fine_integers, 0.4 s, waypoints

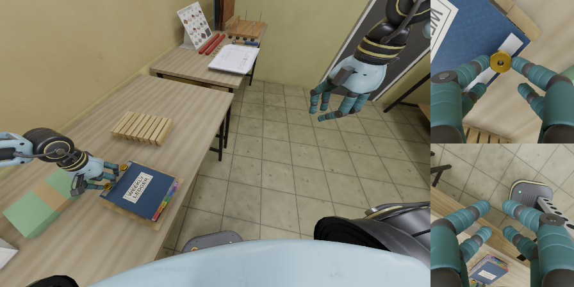R 357 -349 316, 0 0 -100, -99 -17 0, 12, tips 18 -21 131, 19 8 131, -19 8 131, -19 -21 131. L 388 335 77, 0 0 -100, -14 99 0, 21, tips 18 17 131, 19 -20 134, -19 -28 131, -19 28 131. Base. Camera 125 -13 570, 58 -10 -80, -18 -98 0
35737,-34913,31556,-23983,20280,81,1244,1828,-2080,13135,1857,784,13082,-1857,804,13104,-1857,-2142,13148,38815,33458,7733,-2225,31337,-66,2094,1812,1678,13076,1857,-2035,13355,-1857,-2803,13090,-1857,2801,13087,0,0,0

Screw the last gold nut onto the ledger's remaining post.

35772,-34866,31553,-23986,20283,81,1352,1824,-2076,13138,1857,774,13084,-1857,794,13107,-1857,-2145,13142,38796,32352,7667,6560,30776,-37,637,1809,986,12829,1857,-1035,13056,-1857,-2809,13071,-1857,2808,13067,-25,-45,-5
